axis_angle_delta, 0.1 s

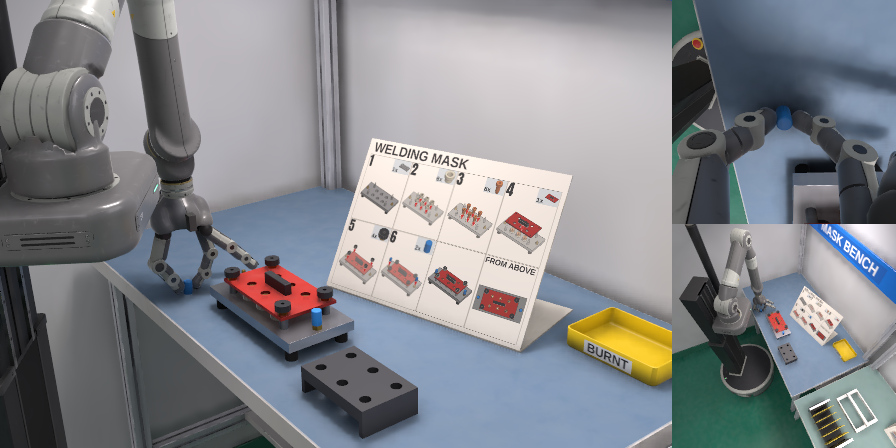R 162 332 29, 0 0 -100, 88 47 0, 14, tips 0 -19 176, 30 125 157, 0 17 178, -30 125 156. Base. Camera 397 -1122 685, 4 93 -36, 100 -5 -3

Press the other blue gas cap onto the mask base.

position: 0.1 0.0 2.0; gripper: 0.0; thumb: 0.0 2.0 -1.0; index: 0.0 -0.6 0.5; middle: 0.0 -3.1 -1.7; ring: 0.0 -0.7 0.6
base: 0.0 0.0 0.0
